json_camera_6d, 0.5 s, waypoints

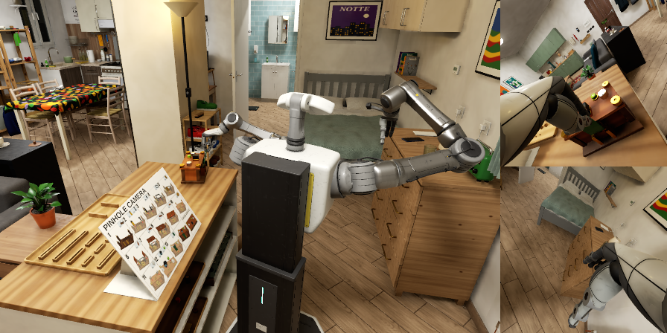R 609 -133 1427, -1 91 42, 49 -37 79, 104, tips 9 -10 133, 25 112 135, 7 113 135, -11 113 131. L -245 -95 1744, -26 91 32, 96 22 17, 0, tips 17 -41 134, 18 -54 135, 7 -49 68, -12 -47 60. Base. Camera 808, 0 -91 -42
{"right": {"position": [0.609, -0.133, 1.427], "rotation": [-0.872, -0.211, 0.442, 0.490, -0.366, 0.792], "gripper": 0.104, "thumb": [0.009, -0.010, 0.133], "index": [0.025, 0.112, 0.135], "middle": [0.007, 0.113, 0.135], "ring": [-0.011, 0.113, 0.131]}, "left": {"position": [-0.245, -0.095, 1.744], "rotation": [-0.090, -0.349, 0.933, 0.960, 0.219, 0.175], "gripper": 0.000, "thumb": [0.017, -0.041, 0.134], "index": [0.018, -0.054, 0.135], "middle": [0.007, -0.049, 0.068], "ring": [-0.012, -0.047, 0.060]}, "base": [0.000, 0.000, 0.000]}

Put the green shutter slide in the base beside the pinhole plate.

{"right": {"position": [0.609, -0.133, 1.428], "rotation": [-0.872, -0.210, 0.442, 0.490, -0.367, 0.791], "gripper": 0.104, "thumb": [0.009, -0.010, 0.133], "index": [0.025, 0.112, 0.135], "middle": [0.007, 0.113, 0.135], "ring": [-0.011, 0.113, 0.131]}, "left": {"position": [-0.253, -0.091, 1.741], "rotation": [-0.139, -0.392, 0.910, 0.971, 0.128, 0.203], "gripper": 0.000, "thumb": [0.019, -0.072, 0.119], "index": [0.025, -0.021, 0.116], "middle": [0.007, -0.048, 0.068], "ring": [-0.012, -0.047, 0.060]}, "base": [0.000, 0.000, 0.000]}
